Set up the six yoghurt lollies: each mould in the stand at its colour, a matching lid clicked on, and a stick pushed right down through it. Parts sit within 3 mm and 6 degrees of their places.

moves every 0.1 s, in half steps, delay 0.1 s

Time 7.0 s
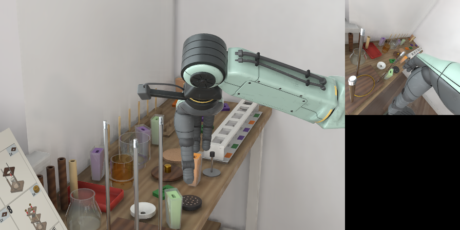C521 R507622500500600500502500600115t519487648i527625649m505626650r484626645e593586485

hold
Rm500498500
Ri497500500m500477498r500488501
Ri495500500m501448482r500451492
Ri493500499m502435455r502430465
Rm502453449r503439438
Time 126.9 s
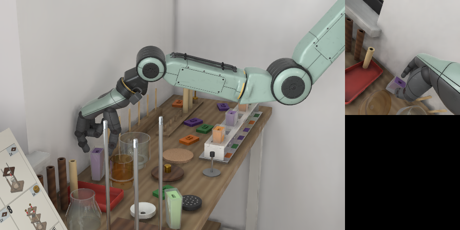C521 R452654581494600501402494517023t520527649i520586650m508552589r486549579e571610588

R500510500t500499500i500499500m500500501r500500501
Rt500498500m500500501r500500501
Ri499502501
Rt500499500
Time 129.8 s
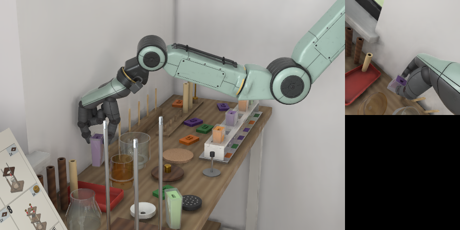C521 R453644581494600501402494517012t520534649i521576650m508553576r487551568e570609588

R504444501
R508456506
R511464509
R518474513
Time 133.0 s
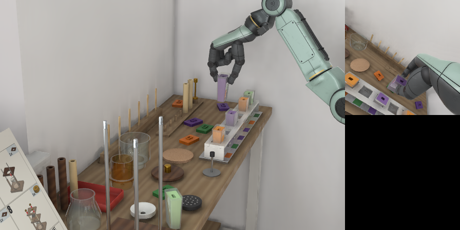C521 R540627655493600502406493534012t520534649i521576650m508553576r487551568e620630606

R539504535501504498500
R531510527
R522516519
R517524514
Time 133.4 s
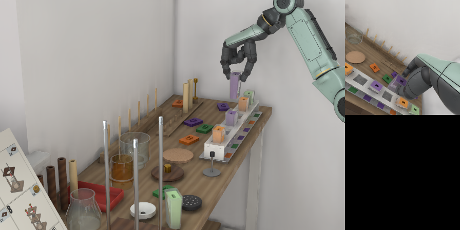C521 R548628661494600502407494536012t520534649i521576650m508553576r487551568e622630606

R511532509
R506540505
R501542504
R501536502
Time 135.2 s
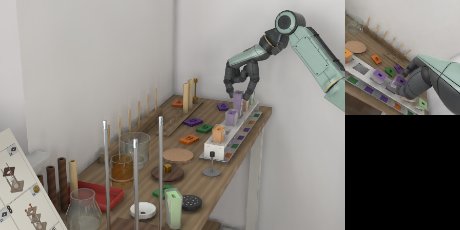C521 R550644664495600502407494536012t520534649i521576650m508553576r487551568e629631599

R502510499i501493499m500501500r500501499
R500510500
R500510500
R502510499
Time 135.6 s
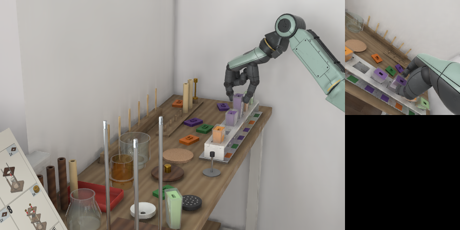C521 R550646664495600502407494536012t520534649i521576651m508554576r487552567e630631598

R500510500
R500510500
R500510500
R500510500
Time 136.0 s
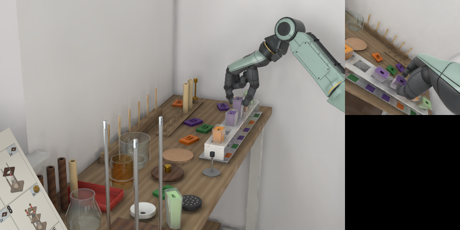C521 R550649664495600502407494536012t520534649i521576651m508554576r487552567e631631597

R500510500
R500510500
R500510500
R500510500
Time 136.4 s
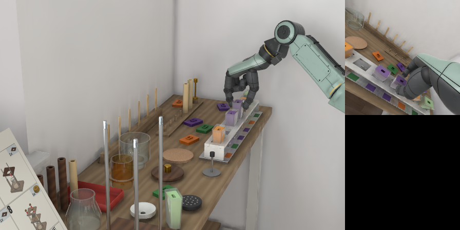C521 R550651664495600502407494536012t520534649i521576651m508554576r487552567e632632595

R500510500
R499510498
R501510498
R502510499
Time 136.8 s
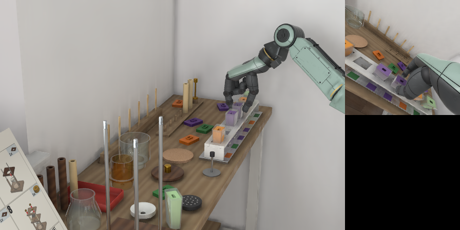C521 R550653664495600502407494536012t520534649i521576651m508554576r487552567e632632595

R500508500
R500498500
hold
hold
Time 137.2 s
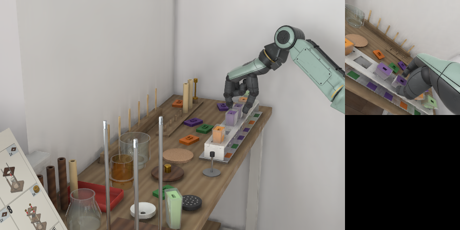C521 R550654664495600502407494536012t519535648i521577651m508554576r487552567e633632594

hold
hold
hold
R500500500t501505499i501495499
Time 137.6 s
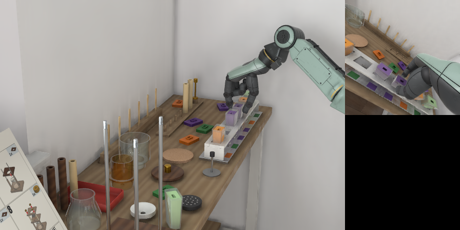C521 R550654664495600502407494536012t519534648i521577651m508554576r487552567e633632595

Rt500501500i500499500
Rt500499500i500501500
hold
Rt500499500i500501500
Rt500499500i500501500
Rt500496500i499504500
Rt500493500i499508499m500501504r500498505
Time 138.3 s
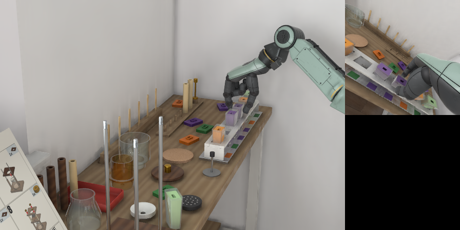C521 R550654664495600502407494536015t519532649i521579651m508554576r487552567e633632595

Rt500491500i499509499m500498508r500497508
Rt500495500i499506499m500500507r500497508
Ri500502500m499500507r500499507
Rm499500506r500500505
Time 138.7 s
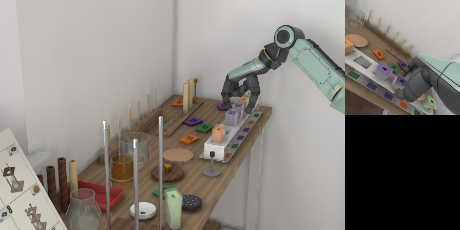C521 R550654664495600502407494536027t519524649i519588650m508553583r487549574e633632595

R500496500m500499505
R500488500m500499503r500500502
R500476500
R500464500m500500501
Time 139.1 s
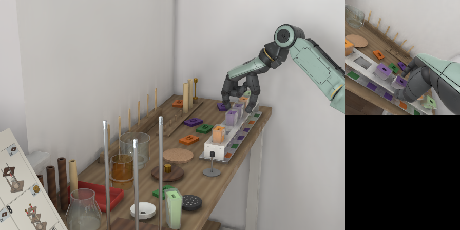C521 R550653664495600502407494536027t519524649i520588650m508552589r487549579e632632595

R500456500
R498454499
R496456493
R496466487
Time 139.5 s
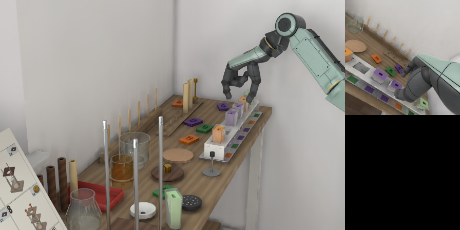C521 R550644663495600503407494536027t519524649i520588650m508552589r487548580e630631598

R494476479
R490482472498496501500
R486488465498492501500
R483494455498492499500
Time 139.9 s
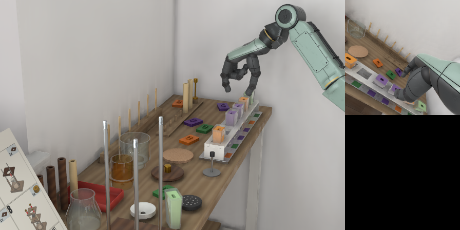C521 R548637658494600502406494534027t519524649i520588650m508552589r487548580e628631599

R480498443498492499500
R475500436498490501500
R473500429496490501500
R475500426496490499500
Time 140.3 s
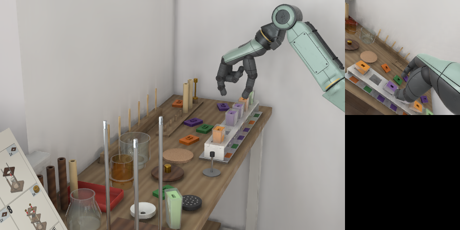C521 R543637645495600500404495528027t519524649i520588650m508552589r487548580e630631596

R473500427498488499500
R473500427496488501500
R473500427496490501500
R473500427496490499500
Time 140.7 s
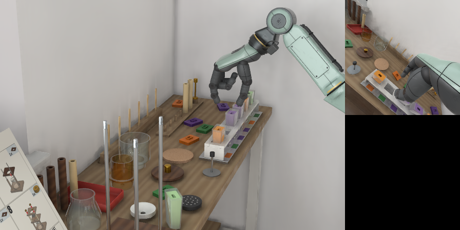C521 R538637628496600498402496520027t519524649i520588650m508552589r487548580e631632594

R473500427496490499500
R473500427496490501500
R473500427496490501500
R473500427496488499500
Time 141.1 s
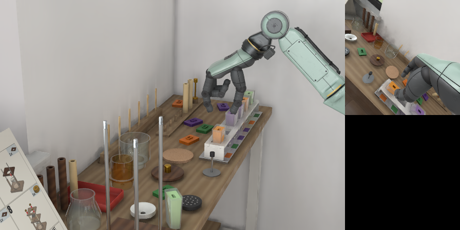C521 R532637613497600496401497513027t519524649i520588650m508552589r487548580e630632594

R473500429496488499500
R473500429496490501500
R473500429496490501500
R473498429498490501500
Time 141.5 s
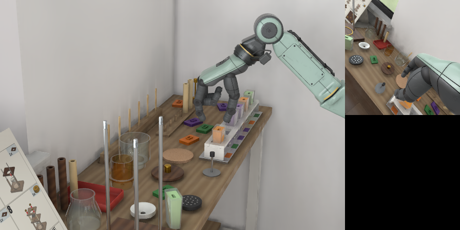C521 R526637597498600494400498505027t519524649i520588650m508552589r487548580e627631594

R471498427498490499500
R471500427496488499500
R473500427496488501500
R473502429496490501500
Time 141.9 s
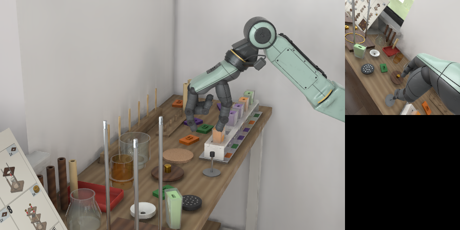C521 R520637578499600493400499496027t519524649i520588650m508552589r487548580e619630592

R473500429496490499500
R473500429496490499500
R473498429496490501500
R473498429496490501500
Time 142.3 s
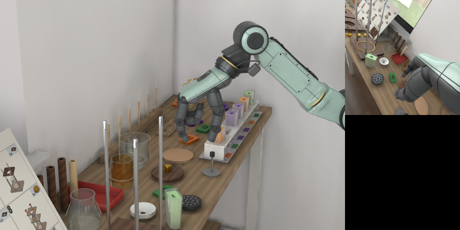C521 R514637562501600491401499488027t519524649i520588650m508552589r487548580e611629588

R473500427496490499500
R473500427496490499500
R473500429498490501500
R472500431498490501500
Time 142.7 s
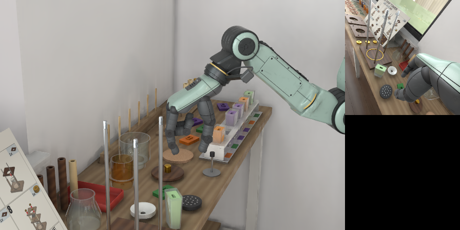C521 R509637547502599489402500481027t519524649i520588650m508552589r487548580e605627584

R475500436496490501500
R480500443496490501500
R483502455496490501500
R488508466
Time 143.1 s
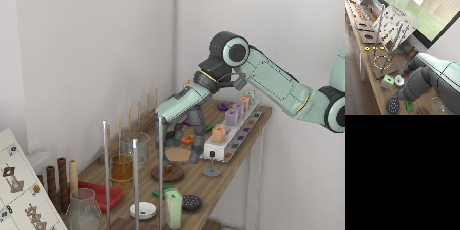C521 R503637531503599488404500473027t519524649i520588650m508552589r487548580e597624578

R490516474498498501500
R492524479
R494534487
R498544494
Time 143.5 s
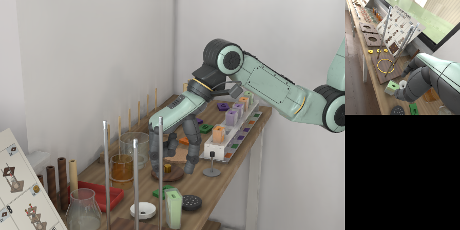C521 R501642525504599487404500471027t519524649i520588650m508552589r487548580e597623577

R499548498
R500548500
R502542499
R502530499
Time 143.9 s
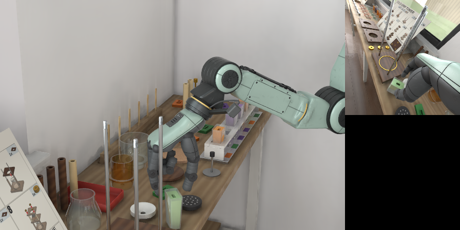C521 R500651525504599487404500471027t519524649i520588650m508552589r487548580e599624578

R500518500
R501508502
hold
hold
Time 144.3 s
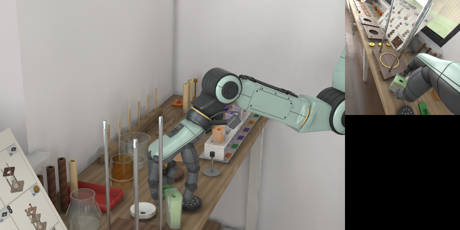C521 R501656525503599487404499471027t519524649i520588650m508552589r487548580e601625579

Rt501501500i500498500
Rt500505500i500495500
Ri500494500
Rt500505500i500494500
Rt500504500i500494500
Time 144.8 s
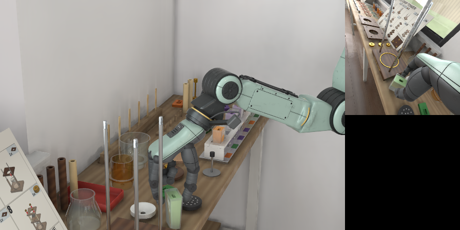C521 R501656525503599487404499471020t519529649i520583650m508552589r487548580e601625579

Rt500504500i501494500
Rt500504500i501494500
Rt500504500i501494500
Rt500500499i500498500
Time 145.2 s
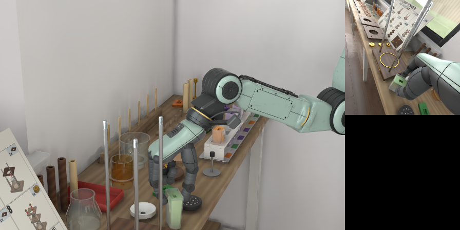C521 R501656525503599487404499471013t519532649i521577651m508552590r487548580e601625579

Rt500504499i500495498m500500499r500500499
Rt501508498i501492497m500499496r500500496
hold
Rm500500496r500500496
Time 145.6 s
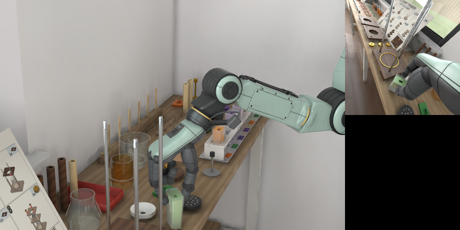C521 R501656525503599487404499471012t519532648i521575650m508552588r487548578e601625579

Rm500500496r500500497
Rm500500496r500500497
R500498500m500500496r500500497
R500490500m500500496r500501497
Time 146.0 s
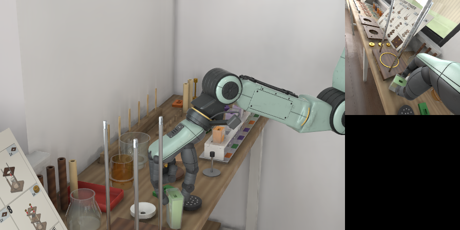C521 R501656525503599487404499471012t520533648i521575650m508552583r487548574e601625579

R500480500
R500466500m500500496r500501497
R501450502
R501436502
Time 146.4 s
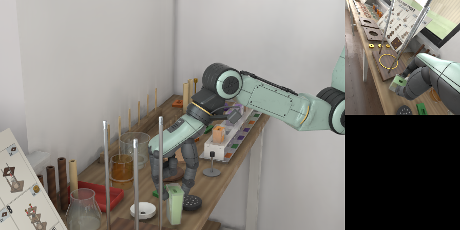C521 R501650525503599487404499471012t520533648i521575650m508552578r487550570e599624578

R501430502m500502499r500501498
R499434502
R499442504
R502454508
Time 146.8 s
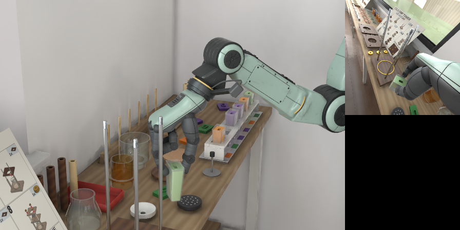C521 R501636525503599487404499471013t520533648i521575650m508554576r487551567e594622576

R506462513
R508472521
R510480526499504498500
R514488535499508498500
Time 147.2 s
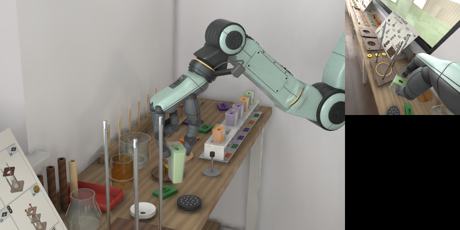C521 R502628529503599486404499471013t520533648i521575650m508554576r487551567e593622577

R517492545500510500500
R520496557502512499500
R523498566502512499500
R527502573500512500500
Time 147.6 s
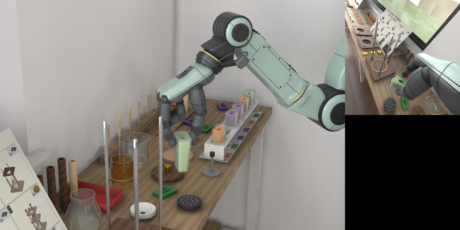C521 R506627540502599486402499480013t520533648i521575650m508554576r487551567e598624581

R527500573500512500500
R527498573501514498500
R527500571501514498500
R527500571502512499500
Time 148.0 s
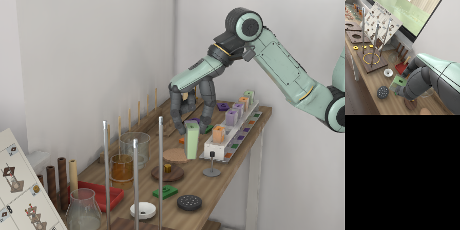C521 R511627555501599486401499488013t520533648i521575650m508554576r487551567e603627586

R525500574502512499500
R525500574502514499500
R525500572500514500500
R525500572500512500500
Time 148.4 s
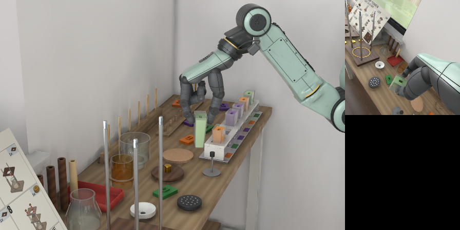C521 R517627573499599486400499500013t520533648i521575650m508554576r487551567e612629592

R525500574501512498500
R525498574501514498500
R527498573502514499500
R527498573502514499500
